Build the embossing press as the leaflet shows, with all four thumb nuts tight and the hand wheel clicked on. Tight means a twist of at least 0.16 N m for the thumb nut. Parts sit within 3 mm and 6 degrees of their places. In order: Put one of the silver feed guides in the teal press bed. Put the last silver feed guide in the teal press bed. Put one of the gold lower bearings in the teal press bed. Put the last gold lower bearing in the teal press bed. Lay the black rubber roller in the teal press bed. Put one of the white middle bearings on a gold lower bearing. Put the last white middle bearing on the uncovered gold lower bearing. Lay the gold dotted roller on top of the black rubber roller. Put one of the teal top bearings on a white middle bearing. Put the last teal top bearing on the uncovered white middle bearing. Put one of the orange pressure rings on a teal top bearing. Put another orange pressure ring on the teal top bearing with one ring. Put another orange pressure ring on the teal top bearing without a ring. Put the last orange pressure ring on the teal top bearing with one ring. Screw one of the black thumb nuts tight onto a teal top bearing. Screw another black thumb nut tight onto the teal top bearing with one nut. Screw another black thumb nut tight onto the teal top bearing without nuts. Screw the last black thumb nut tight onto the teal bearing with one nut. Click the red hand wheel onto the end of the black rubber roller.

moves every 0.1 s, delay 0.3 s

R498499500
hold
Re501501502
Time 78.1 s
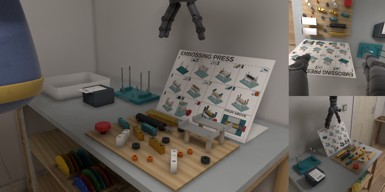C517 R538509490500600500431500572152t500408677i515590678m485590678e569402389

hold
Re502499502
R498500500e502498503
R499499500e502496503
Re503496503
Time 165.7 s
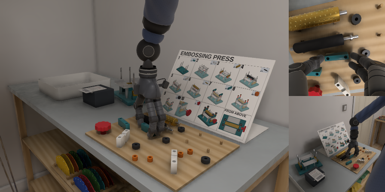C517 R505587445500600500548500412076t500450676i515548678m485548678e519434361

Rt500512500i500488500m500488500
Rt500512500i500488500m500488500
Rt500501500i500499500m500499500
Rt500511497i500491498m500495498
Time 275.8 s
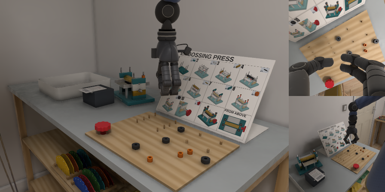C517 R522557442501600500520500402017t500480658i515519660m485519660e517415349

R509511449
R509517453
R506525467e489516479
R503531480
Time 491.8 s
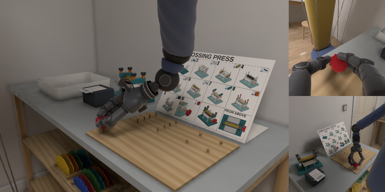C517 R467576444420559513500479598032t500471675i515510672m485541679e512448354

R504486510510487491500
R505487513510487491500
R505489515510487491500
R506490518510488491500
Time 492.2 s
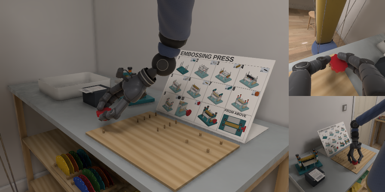C517 R469571448427568508478466591032t500471675i515510672m485541679e515441357

R508491519509488491500
R509492522510487491500
R510493524510487491500e506490519
R512494526510488491500t500524492m500463489e506490520
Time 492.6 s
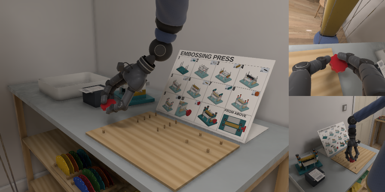C517 R473567456435576506456457579032t500471675i515510672m485541679e517437362

R512496528510488491500
R512497528510487491500
R511497525510488490500
R510497524511488490500
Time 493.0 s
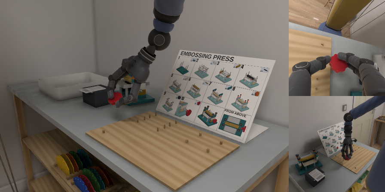C517 R478565466444582506438453563032t500471675i515510672m485541679e519433370

R509497522511488491500
R509498522510488491500
R510498523510487491500e502494512
R510498524510487491500e502493511
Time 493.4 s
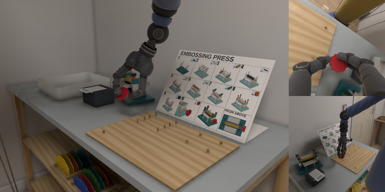C517 R483565477454588510421454542032t500471676i515510672m485541679e520431376

R510497523510488490500e501496508
R510497522511488490500e500497505
R510497522511488491500
R511499524510488491500
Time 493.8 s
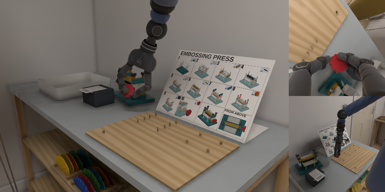C517 R489565487463592515410461518032t500471676i515510672m485541679e521428382

R513499528511488491500
R513499529511488491500
R513500527511488490500
R511501524511488490500e500502507
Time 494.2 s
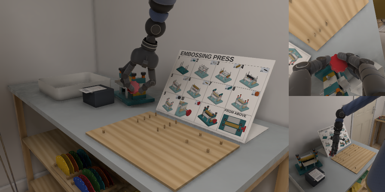C517 R494564498472593524404473495032t500471676i515510672m485541679e521427386

R510503521511488491500e500502505
R509504519511488491500
R507505516511488491500
R506507513511487491500
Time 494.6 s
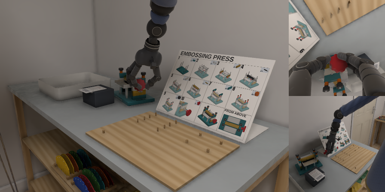C517 R500565510480592534404489473032t500471676i515510672m485541679e521428389

R505508511511487491500
R503509508511488491500
R501511505511488491500
R500514503509490492500
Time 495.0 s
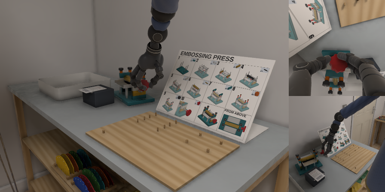C517 R504568518484588544412507453032t500471676i515510672m485541679e521431389

R499519500507492494500
R499515499505495496500
R499506499
Rt500523492m500463488
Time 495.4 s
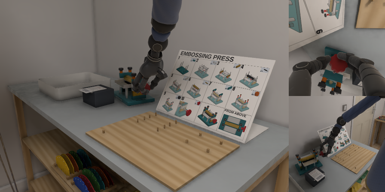C517 R506574520486583554423525441032t500471676i515510672m485541679e520437387

hold
hold
R499499502501499500500
R499500504502497501500
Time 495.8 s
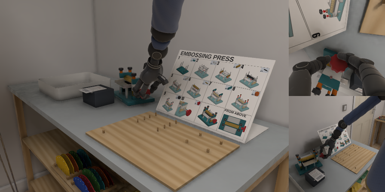C517 R506578520486582556425528440032t500471676i515510672m485541679e520438387

R499500505503496501500
R498499505502497501500e500501506
R496499505
R496498506
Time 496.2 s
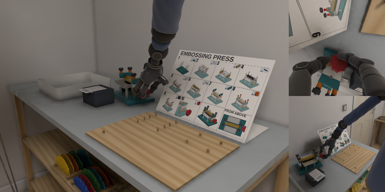C517 R506578521483580557427529438032t500471676i515510672m485541679e519439387

R495498505
R499499499
hold
hold
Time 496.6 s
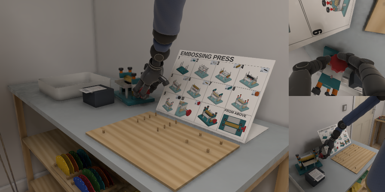C517 R505578523482580558428529437032t500471676i515510672m485541679e519439389

hold
hold
hold
R499498501
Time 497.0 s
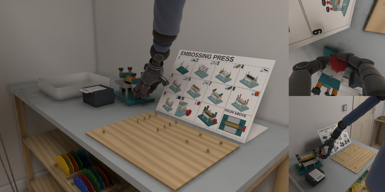C517 R505578523482580558428529437032t500471676i515510672m485541679e519439389

R499498502
hold
R498497501
R497497501
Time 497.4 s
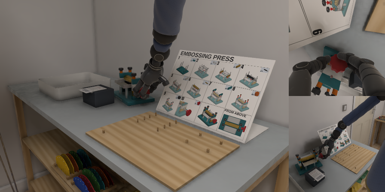C517 R505578523482580558428529437032t500471676i515510672m485541679e519439389

R497498501
R496498501
R496499501
hold
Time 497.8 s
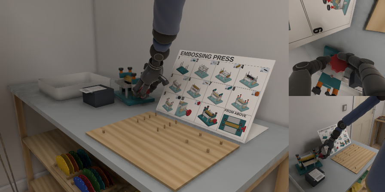C517 R505578523482580558428529437032t500471676i515510672m485541679e519439389

R498500500
R499500501
hold
R499498501
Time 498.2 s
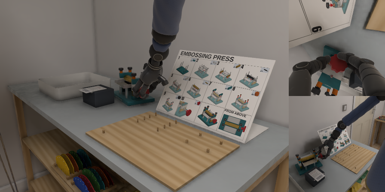C517 R505578524482580558428529437032t500471676i515510672m485541679e519439389

R499498502
R499498502
R498498501t500522492m500463487
hold
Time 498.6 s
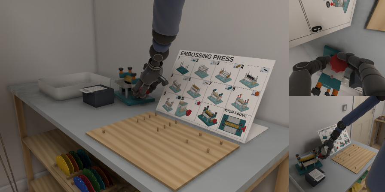C517 R505578524482580558428529437032t500471676i515510672m485541679e519440390

R498498500
R498498500
hold
hold
R498498501
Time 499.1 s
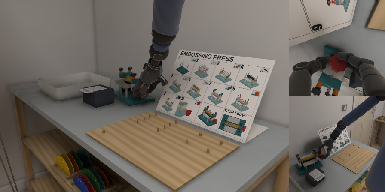C517 R504578524482580558428529437032t500471676i515510672m485540678e519439390

R497498503
R496498505
R495498506
R495498506
R496499505
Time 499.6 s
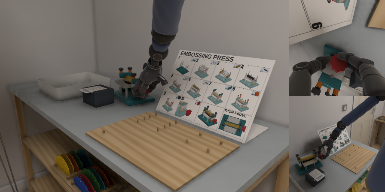C517 R504578526482580558428529437032t500471676i515510672m485540678e519440391

R499498500
hold
hold
hold
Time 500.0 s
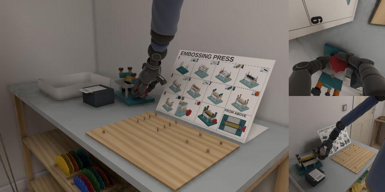C517 R503578527482580558428529437032t500471676i515510672m485541678e519440391

hold
hold
R499498498
R499498497
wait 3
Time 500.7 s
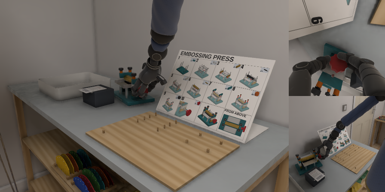C517 R503578526482580558428529437032t500471676i515510672m485540678e519440391

Rt500511497m500480496
Rt500501500m500499500
Rt500499500i500502500m500501500
Rt500498500i500503501m500503500
R499499500t500497500i500505501m500503500
Rt500492500i500515503m500507500
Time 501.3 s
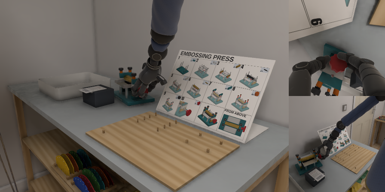C517 R503578526482580558428529438035t500469676i515510672m485542679e519440391

Rt500485500i500528505m500513500
Ri500527504m500509499
Ri500519502m500503499
Ri500510501m500496500
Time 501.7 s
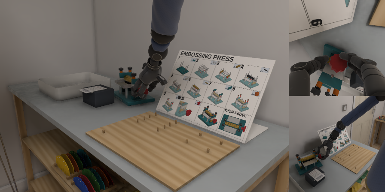C517 R504578526482580558428529437062t500457677i515531676m485552679e519440391

Ri500505501m500494500
Rm500494500
R500492495
R503481487i500501500
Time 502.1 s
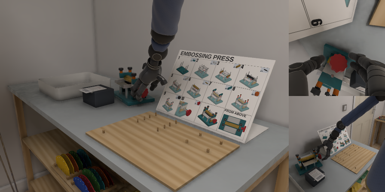C517 R504578526482580558428529437073t500452676i515545678m485550678e519440391

R505470482
R505463482
R503460486e503474479
R501458492
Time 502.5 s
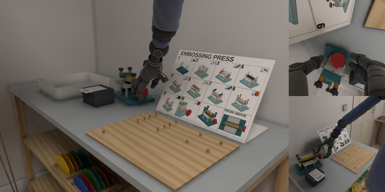C517 R505571521482580558428529437072t500452676i515546678m485547678e520435384

R501459496
R501463497
R499474498
R499488500
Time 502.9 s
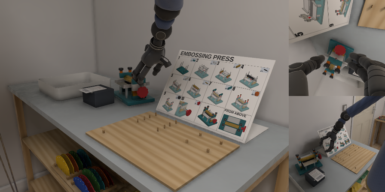C517 R507553516483579558428530438072t500452676i515546678m485547678e521424375

hold
hold
hold
R498498500
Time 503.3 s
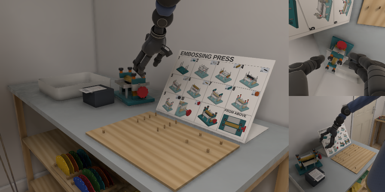C517 R507547516482580558428529437072t500452676i515546678m485547678e521421373

hold
hold
hold
hold
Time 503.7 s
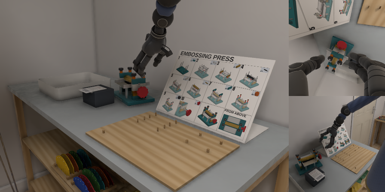C517 R507547516482580558428529437072t500452676i515546678m485547678e521421373

hold
hold
hold
hold
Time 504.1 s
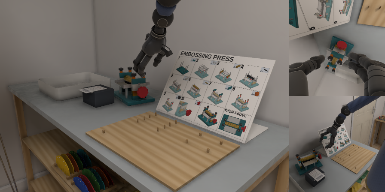C517 R507547516482580558428529437072t500452676i515546678m485547678e521421373

hold
hold
hold
hold
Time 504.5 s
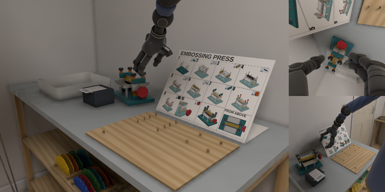C517 R507547516482580558428529437072t500452676i515546678m485547678e521421373

done
